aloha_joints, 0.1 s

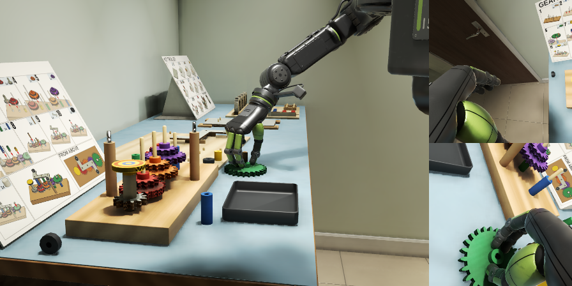R joints 95 124 -133 119 86 -23 -28, 219 -457 846, 0 0 -100, 96 27 0, 23, tips 16 28 123, 24 66 124, 6 67 125, -10 42 56, -22 42 51. L joints 107 5 -62 95 70 -116 80, 424 -45 1273, 0 0 -100, -100 0 0, 96, tips 15 12 123, 21 -106 124, 4 -106 125, -13 -107 122, -28 -104 102. Torso joints 472. Base. Camera 665 493 1108, -35 -91 -20, -93 36 0
[1.868, 0.094, -1.084, 1.658, 1.227, -2.026, 1.397, 1.00, 0.015, 0.012, 0.123, 0.021, -0.106, 0.124, 0.004, -0.106, 0.125, -0.013, -0.107, 0.122, -0.028, -0.104, 0.102, 1.655, 2.169, -2.315, 2.076, 1.495, -0.407, -0.497, 0.24, 0.016, 0.028, 0.123, 0.024, 0.066, 0.124, 0.006, 0.067, 0.125, -0.010, 0.042, 0.056, -0.022, 0.042, 0.051, 0.472, 0.000, 0.000, 0.000]

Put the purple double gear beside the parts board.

[1.867, 0.095, -1.084, 1.659, 1.228, -2.026, 1.397, 1.00, 0.015, 0.012, 0.123, 0.021, -0.106, 0.124, 0.004, -0.106, 0.125, -0.013, -0.107, 0.122, -0.028, -0.104, 0.102, 1.636, 2.182, -2.277, 2.100, 1.494, -0.427, -0.485, 0.25, 0.016, 0.028, 0.123, 0.024, 0.066, 0.124, 0.006, 0.067, 0.125, -0.010, 0.042, 0.057, -0.021, 0.041, 0.051, 0.472, 0.000, 0.000, 0.000]
